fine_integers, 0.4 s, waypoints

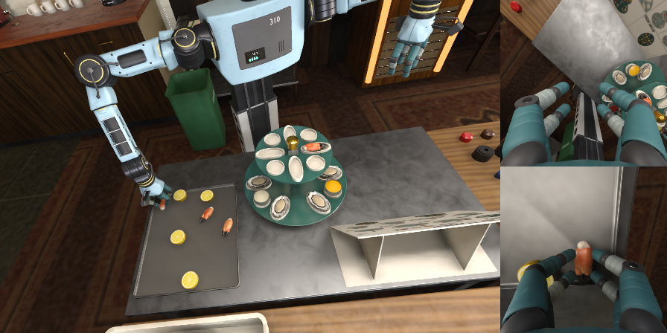R 194 -545 25, 0 0 -100, -38 -92 0, 20, tips 19 -18 131, 19 18 131, -19 18 130, -19 -19 130. L 402 292 403, 0 0 -100, 44 -90 0, 41, tips 18 29 131, 19 -28 132, -19 -28 131, -19 29 131. Base. Camera 864 -310 824, -63 14 -77, 39 91 -15
19397,-54488,2541,-30805,6088,16,1984,1861,-1787,13065,1857,1816,13073,-1857,1773,13048,-1857,-1867,13035,40238,29246,40279,30578,7108,-72,4056,1848,2856,13097,1857,-2820,13157,-1857,-2835,13125,-1857,2882,13142,0,0,0

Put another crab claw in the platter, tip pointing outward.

19714,-54200,6496,-30845,5970,-50,537,1859,-814,12722,1857,281,12476,-1857,291,12508,-1857,-404,12513,40231,29338,40262,30573,7107,-74,4095,1847,2861,13098,1857,-2845,13157,-1857,-2814,13126,-1857,2826,13143,20,-1,3
